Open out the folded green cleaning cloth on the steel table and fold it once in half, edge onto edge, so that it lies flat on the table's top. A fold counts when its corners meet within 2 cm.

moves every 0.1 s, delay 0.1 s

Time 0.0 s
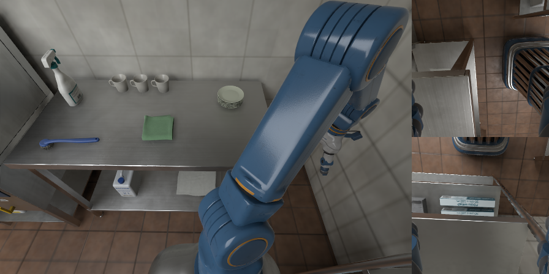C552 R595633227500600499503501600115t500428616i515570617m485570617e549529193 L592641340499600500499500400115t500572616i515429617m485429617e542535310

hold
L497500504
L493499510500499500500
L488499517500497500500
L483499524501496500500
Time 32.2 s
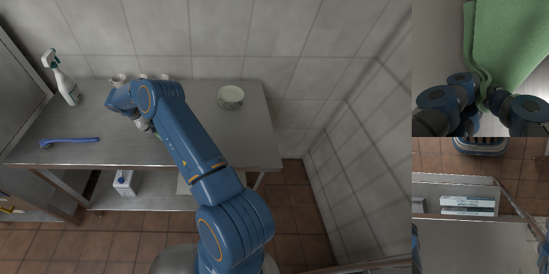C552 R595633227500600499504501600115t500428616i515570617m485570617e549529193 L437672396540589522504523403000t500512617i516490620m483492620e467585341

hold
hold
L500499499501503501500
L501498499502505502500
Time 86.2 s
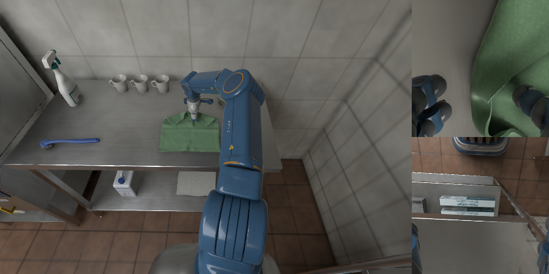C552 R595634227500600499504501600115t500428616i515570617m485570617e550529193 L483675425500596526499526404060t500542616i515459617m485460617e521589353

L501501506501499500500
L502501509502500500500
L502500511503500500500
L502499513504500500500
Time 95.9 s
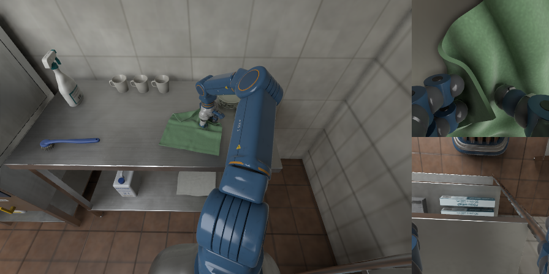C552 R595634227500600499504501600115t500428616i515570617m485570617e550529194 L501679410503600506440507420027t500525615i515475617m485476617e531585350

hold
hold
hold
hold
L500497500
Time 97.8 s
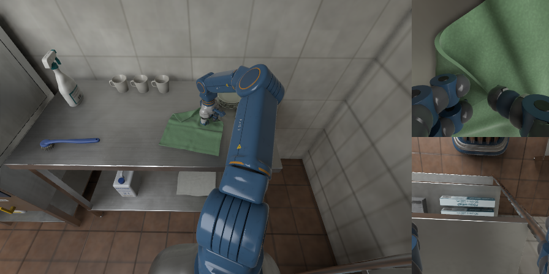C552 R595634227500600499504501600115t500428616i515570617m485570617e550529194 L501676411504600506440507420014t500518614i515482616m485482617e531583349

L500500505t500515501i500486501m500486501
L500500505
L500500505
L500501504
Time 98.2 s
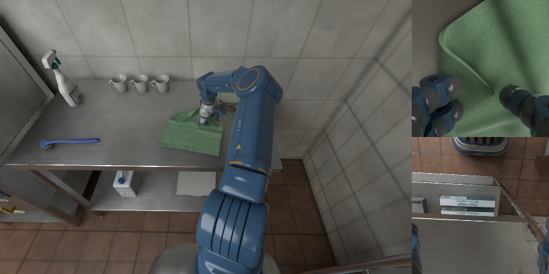C552 R595634227500600499504501600115t500428616i515570617m485570617e550529194 L501676413504600506440507420040t500532616i515470617m485470618e530585350

L500503501
L500504500t500501500
L500504500
L500503500
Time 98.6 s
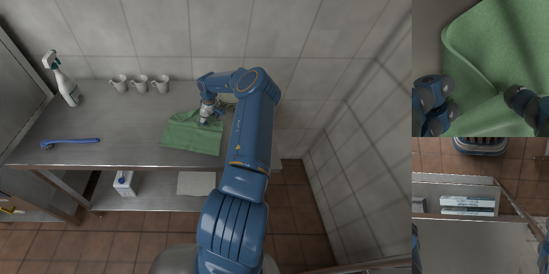C552 R595634227500600499504501600115t500428616i515570617m485570617e550529194 L501678413504600506440507420044t500534616i515468617m485468618e530587350

L500503500
L500502500
L500501500
L500501500
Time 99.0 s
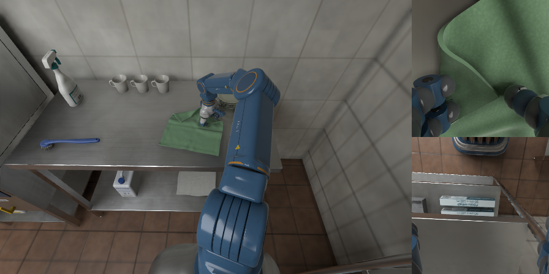C552 R595634227500600499504501600115t500428616i515570617m485570617e550529194 L501679414504600506440507420044t500534616i515467617m485468618e530587351

L500502500
hold
L500500500
hold
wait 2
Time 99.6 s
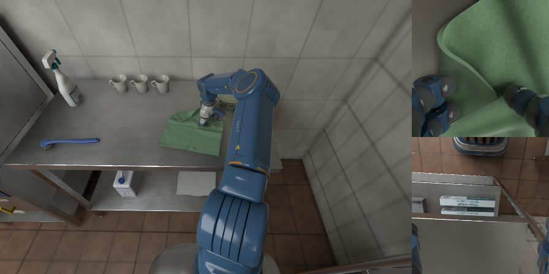C552 R595634227500600499504501600115t500428616i515570617m485570617e550529194 L501679414503600506440507420044t500534616i515468617m485467617e530587351

Lt500500501
Lm500499499
Li500501500m500501499
L501500501t500494500i500506500m500507500
L502501503t500488499i500512500m500511500
L503501504m500511500
L503501504t500497499i500502499m500501499
L503501504t500495499i500503499m500503499
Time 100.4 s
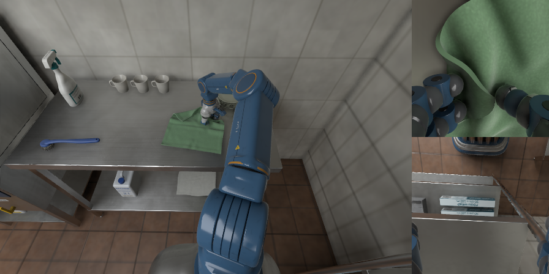C552 R595634227500600499503501600115t500428616i515570617m485570617e550529194 L503679415504600506440507420025t500524616i515477617m485476617e530588351

L502500503t500496499i500503499m500502499
hold
Lm500502500
L500500500
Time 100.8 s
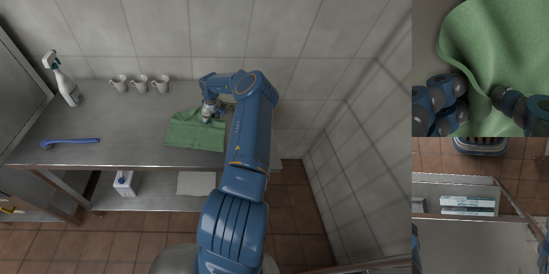C552 R595634227500600499504501600115t500428616i515570617m485570617e550529194 L503679416504600506440507420020t500521615i515479616m485478616e530589351

Lm500502500
Lt500499500
L500500500498500501500i500501500
L500500500496500503500
L500499500494500505500t500499500i500501500m500501500
L500499501494500505500
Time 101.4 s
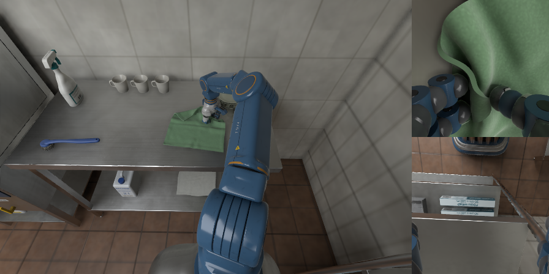C552 R595634227500600499504501600115t500428616i515570617m485570617e550529194 L503679416500600502440502420018t500520615i515480616m485480616e530592351

L500500500494500504500t500499500i500501500
L500499500494500504500m500501500
L500500500496500503500t500499500i500501500
Lm500501500
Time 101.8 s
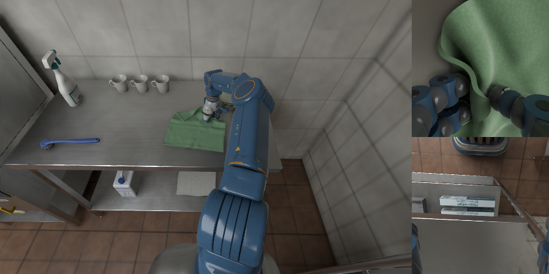C552 R595634227500600499504501600115t500428616i515570617m485570617e550529194 L504679416494600493440490421016t500519615i515481616m485480616e529596352

Lt500498500i500501500
Lm500501500
Lt500499499i500501500
L500500501t500501500i500499500
L500500503t500504501i500497501m500497501
L501500504t500507501i500494501m500495501
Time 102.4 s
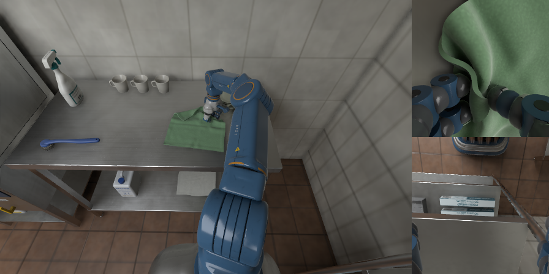C552 R595634227500600499504501600115t500428616i515570617m485570617e550529194 L504679416493599492440490421015t500518615i515482616m485481616e528597352

L502500505t500507501m500494501
L501500505i500494501m500494501
L501500505
L501501504i500496501m500496501
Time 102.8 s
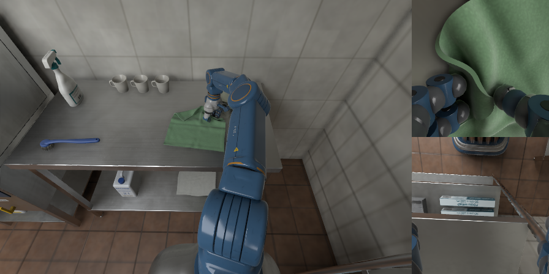C552 R595634227500600499504501600115t500428616i515570617m485570617e550529194 L504679419493599492440490421026t500525616i515477617m485477617e526599353

L501502503
L501501503
hold
hold
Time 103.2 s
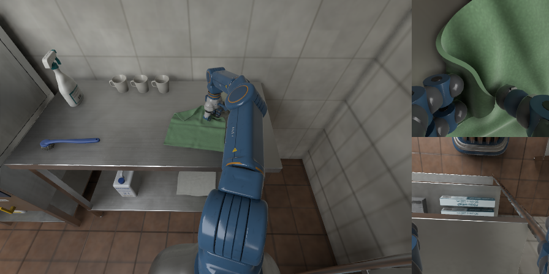C552 R595634227500600499504501600115t500428616i515570617m485570617e550529194 L505679420493599492440490421028t500526616i515475617m485475617e525600353

hold
L501501501t500499500i500499501m500499501
L502500502t500495500i500504500m500504500
L502499503i500505500
L503498503t500495500i500505500m500505500
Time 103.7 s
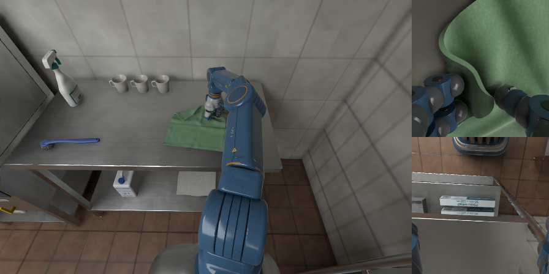C552 R595634227500600499503501600115t500428616i515570617m485570617e550529194 L505678421493599492440490421023t500523616i515477617m485478617e524601353

Lt500495500i500505500m500505500
Li500505500m500505500
Lt500498499i500502499m500501499
Lt500496498i500504498m500503498
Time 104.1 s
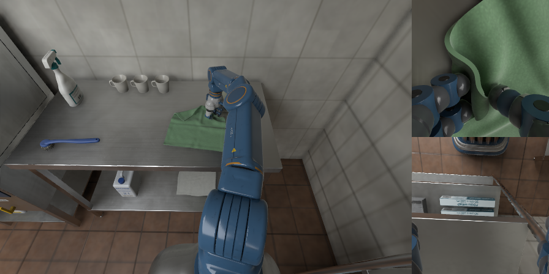C552 R595634227500600499504501600115t500428616i515570617m485570617e550529194 L506678421493599492440490421014t500519616i515482617m485482617e524601353

Lt500496498m500503499
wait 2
Li500501500
hold
L500499501
L501498502
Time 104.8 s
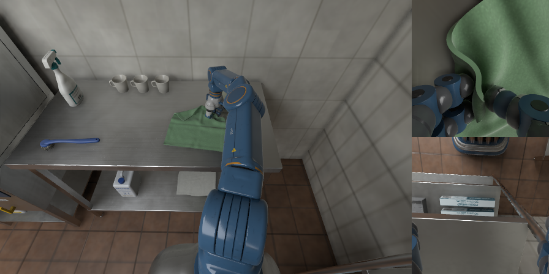C552 R595634227500600499504501600115t500428616i515570617m485570617e550529194 L506678421493599492440490421008t500515614i515485616m485485616e524601353

L501498502
L500499502
hold
L500500500
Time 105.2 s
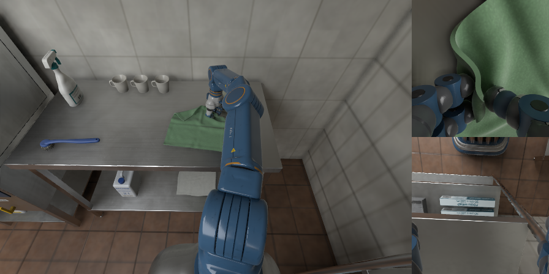C552 R595634227500600499504501600115t500428616i515570617m485570617e550529194 L506677422493599492440490421008t500515614i515485616m485485616e523602353

hold
hold
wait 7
L500497500501500500500
L499494500502500499500
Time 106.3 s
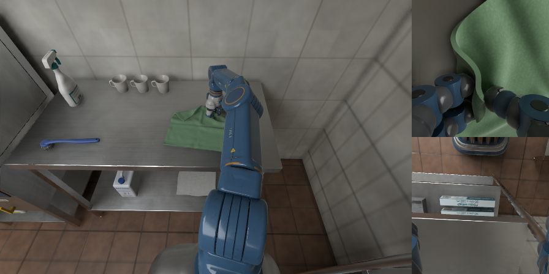C552 R595634227500600499504501600115t500428616i515570617m485570617e550529194 L506677422493600493440490421008t500515614i515485616m485485616e524601353

L499492500504500497500
L500490501505500496500
L500489502506499496500
L501490503507499495500
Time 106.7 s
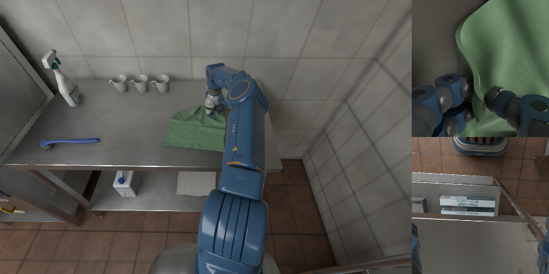C552 R595634227500600499504501600115t500428616i515570617m485570617e550529194 L506673422499600500440499420008t500515614i515485616m485485616e527594352

L503490506508499495500
L504491509507498495500
L505494510507498495500
L506497510507498495500
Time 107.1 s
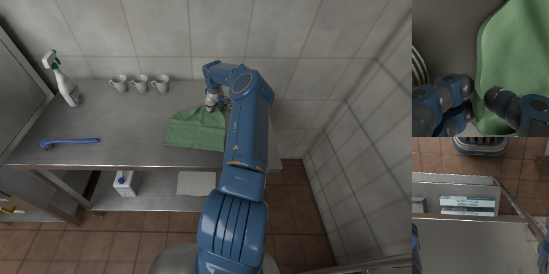C552 R595634227500600499504501600115t500428616i515570617m485570617e550529194 L508670426507599512443513419008t500515614i515485616m485485616e527588351

L507499509505498496500
L506499509504498497500
L505500507504498498500
L503500505503499498500
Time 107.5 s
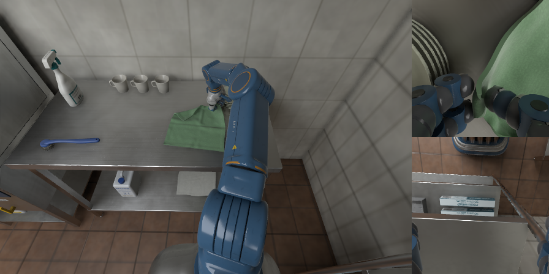C552 R595634227500600499504501600115t500428616i515570617m485570617e550529194 L511669430511598519446522419008t500515614i515485616m485485616e527587351

L502500503
hold
hold
hold
L498495496t500501500i500499500m500499500
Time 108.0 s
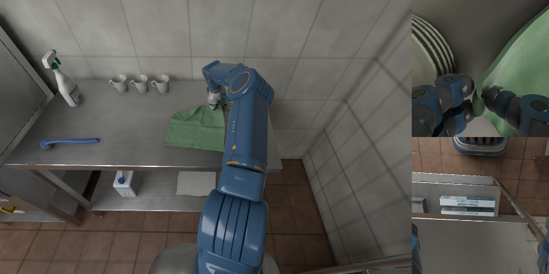C552 R595634227500600499504501600115t500428616i515570617m485570617e550529194 L511669430512597520446523419008t500515614i515485616m485485616e526588351

L496491493t500508502i500492501m500492501
L496488494t500516502i500485501m500485501
L496486496500500501500t500518501i500483501m500484501
L497486496499499501500i500487501
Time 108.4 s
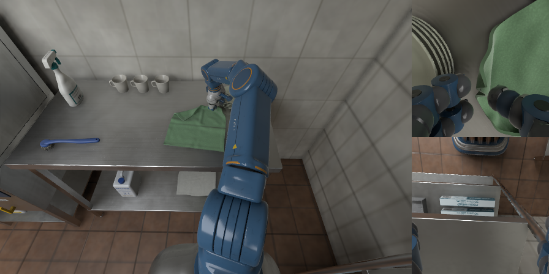C552 R595634227500600499504501600115t500428616i515570617m485570617e550529194 L510665428512597520446523419024t500524616i515478617m485477617e527582350

L497486497499498501500t500508500
L495487497499497501500m500496500
L495488498499496501500e503496498
L496493499
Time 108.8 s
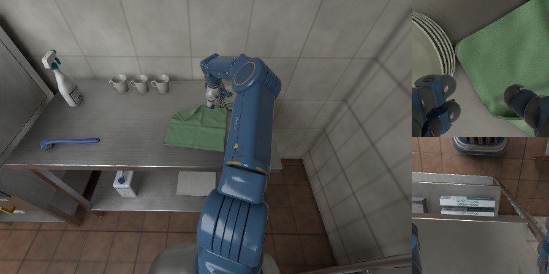C552 R595634227500600499503501600115t500428616i515570617m485570617e549529194 L508659427510598519449522417044t500534616i515468617m485468617e528578349

L499498499
hold
hold
L495500500499498500500
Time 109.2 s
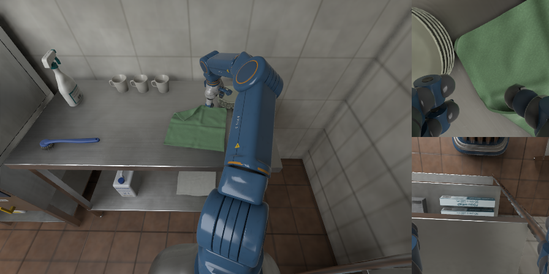C552 R595634227500600499503501600115t500428616i515570617m485570617e549529193 L508658427509598519450521416045t500534616i515467617m485467617e529578349

L490500499498495500500
L484500497498492500500
L479500496497490501500
L474500495496488501500
